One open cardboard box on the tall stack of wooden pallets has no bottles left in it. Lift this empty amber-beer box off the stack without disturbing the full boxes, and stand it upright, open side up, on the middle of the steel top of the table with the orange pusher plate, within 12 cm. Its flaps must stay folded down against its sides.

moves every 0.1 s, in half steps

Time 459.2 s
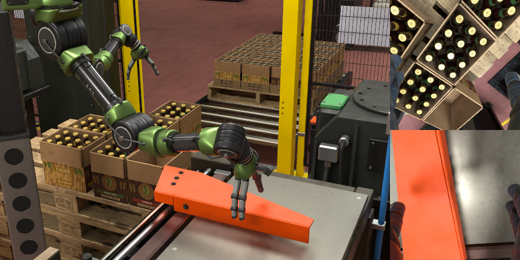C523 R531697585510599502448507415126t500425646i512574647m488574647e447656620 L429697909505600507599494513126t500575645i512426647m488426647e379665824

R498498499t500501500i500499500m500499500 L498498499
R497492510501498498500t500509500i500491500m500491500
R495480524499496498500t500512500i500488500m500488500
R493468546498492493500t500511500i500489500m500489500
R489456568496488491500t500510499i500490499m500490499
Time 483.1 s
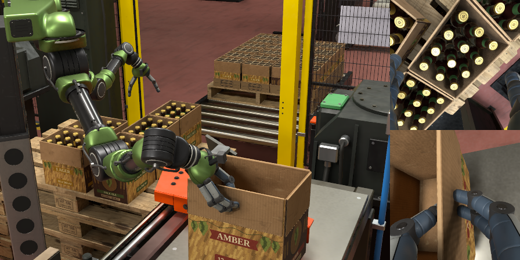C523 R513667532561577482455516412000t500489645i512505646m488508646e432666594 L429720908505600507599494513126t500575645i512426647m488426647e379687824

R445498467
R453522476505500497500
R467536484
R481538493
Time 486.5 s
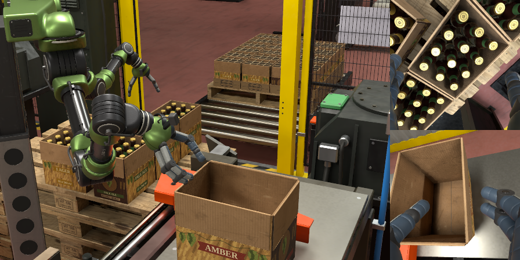C523 R491645537569570481457518412065t500458645i512541647m488540647e421668590 L429720909505600507599494513126t500575645i512426647m488426647e379687824

done
